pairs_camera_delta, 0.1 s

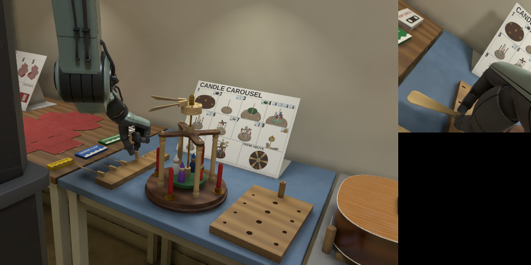R -228 59 1177, -3 92 39, 63 -29 72, 0, tips 19 45 148, 23 66 150, 8 53 81, -13 49 72. Base. Camera 527, 7 -94 -34

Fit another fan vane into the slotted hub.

position x=+15 y=-26 z=-12 rotation rx=-0.2 ry=+3.0 rz=+1.1 grip=+1 thumb thumb_x=+2 thumb_y=+15 thumb_z=-5 index index_x=+2 index_y=-15 index_z=-6 middle middle_x=+0 middle_y=+0 middle_z=-3 ring ring_x=+0 ring_y=+0 ring_z=-2 | base forward=+0 left=+0 turn_left=+0.0
